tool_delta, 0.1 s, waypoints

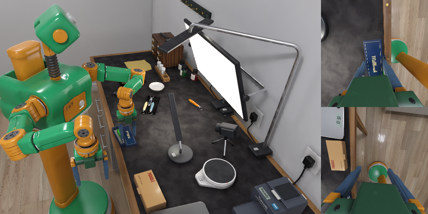R -201 726 559, 0 100 -1, -95 -1 -32, 80. L -120 836 895, 2 100 -1, -94 1 -33, 47. Camera 902, 2 60 80, 100 -4 0

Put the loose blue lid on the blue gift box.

R500500500500500500500 L481501502500499488496
